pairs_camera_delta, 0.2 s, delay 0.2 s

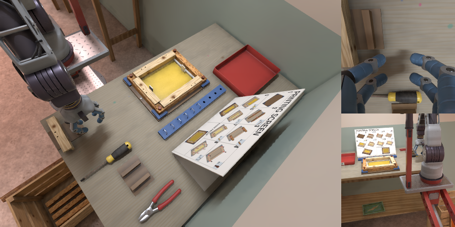R -298 28 617, -9 42 90, 76 -56 34, 38, tips 18 -27 146, 18 27 146, -18 27 146, -18 -27 146. Base. Camera 1505, 10 -43 -90

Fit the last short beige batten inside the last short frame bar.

position x=-67 y=+37 z=-24 rotation rx=-0.3 ry=-0.2 rz=+0.6 grip=-1 thumb thumb_x=+0 thumb_y=+0 thumb_z=+0 index index_x=+0 index_y=+0 index_z=+0 middle middle_x=+0 middle_y=+0 middle_z=+0 ring ring_x=+0 ring_y=+0 ring_z=+0 | base forward=+0 left=+0 turn_left=+0.0
